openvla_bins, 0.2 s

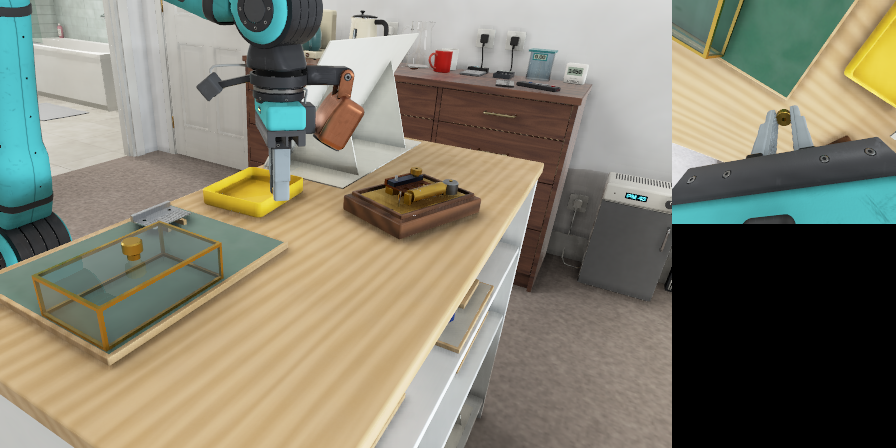R -77 -49 658, -4 90 43, -27 -42 86, 18. Camera 334, 5 -90 -42

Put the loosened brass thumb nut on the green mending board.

87 146 133 124 196 161 27
